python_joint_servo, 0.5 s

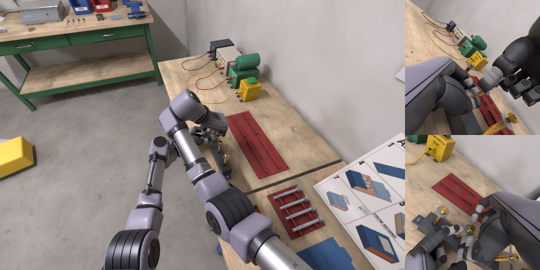R joints 57 -19 44 -48 -106 90, 654 -186 900, 0 1 -100, 6 -100 -1, 14, tips 16 26 109, 23 67 110, 5 44 72, -11 40 64, -27 37 58. L joints 51 -19 35 71 -52 -3, 660 -183 871, -24 -96 -16, -97 25 0, 5, tips 15 -37 124, 21 -57 125, 5 -58 125, -12 -43 56, -28 -41 51. Torso joints 350. Base. Head -16 52. Camera 233 -20 1457, 60 -17 -78, -27 -96 0
right.servo_j([0.995, -0.328, 0.773, -0.839, -1.849, 1.579])
right.gripper.move(0.014)
right.move_thumb(0.016, 0.026, 0.109)
right.move_index(0.023, 0.067, 0.110)
right.move_middle(0.005, 0.044, 0.072)
right.move_ring(-0.011, 0.040, 0.064)
right.move_little(-0.027, 0.037, 0.058)
left.servo_j([0.889, -0.332, 0.614, 1.232, -0.900, -0.044])
left.gripper.move(0.005)
left.move_thumb(0.015, -0.037, 0.124)
left.move_index(0.021, -0.057, 0.125)
left.move_middle(0.005, -0.058, 0.125)
left.move_ring(-0.012, -0.043, 0.056)
left.move_little(-0.028, -0.041, 0.051)
torso.move(0.350)
base.move(0.000, 0.000, 0.000)
head.move(-0.273, 0.902)

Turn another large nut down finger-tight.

right.servo_j([0.726, -0.297, 1.371, -0.567, -1.532, 0.454])
right.gripper.move(0.013)
right.move_thumb(0.016, 0.026, 0.108)
right.move_index(0.023, 0.066, 0.110)
right.move_middle(0.005, 0.044, 0.074)
right.move_ring(-0.012, 0.040, 0.065)
right.move_little(-0.027, 0.038, 0.059)
left.servo_j([0.889, -0.332, 0.615, 1.231, -0.900, -0.043])
left.gripper.move(0.000)
left.move_thumb(0.017, -0.053, 0.118)
left.move_index(0.020, -0.049, 0.122)
left.move_middle(0.005, -0.051, 0.122)
